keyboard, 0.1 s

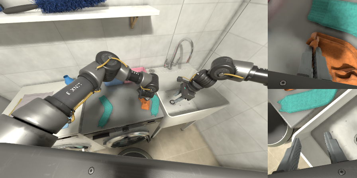R 287 506 346, -33 94 8, 24 0 97, 44. L 66 594 439, -7 85 51, 66 43 -62, 4. Base. Head 5 50. Camera 947, 0 77 64, 100 0 0

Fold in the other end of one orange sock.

L> d3 f4 s4 i1 j1 x4
